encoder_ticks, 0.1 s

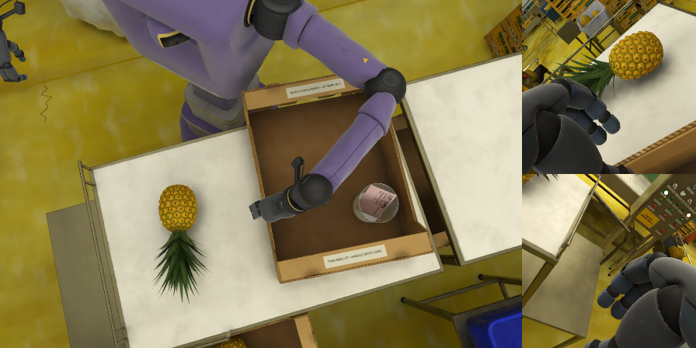R joints 124 71 -115 122 88 -56 25, 428 -282 234, 0 -1 -100, 88 48 0, 34, tips 17 15 106, 26 65 107, 7 65 107. L joints 108 86 -104 98 109 -63 -32, 422 464 186, -3 3 -100, -76 64 4, 34, tips 17 -15 106, 26 -65 106, 7 -65 106. Torso joints 590. Camera 530 497 1228, -16 -9 -98, -49 87 0
3456,2853,744,3433,3048,1406,2327,34,17,15,106,26,65,107,7,65,107,3278,3026,862,3160,3289,1332,1681,34,17,-15,106,26,-65,106,7,-65,106,590

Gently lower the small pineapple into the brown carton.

3447,2854,753,3434,3046,1404,2328,34,17,15,106,26,65,107,7,64,107,3317,2955,793,3175,3301,1391,1709,34,17,-15,105,26,-66,106,7,-65,106,591
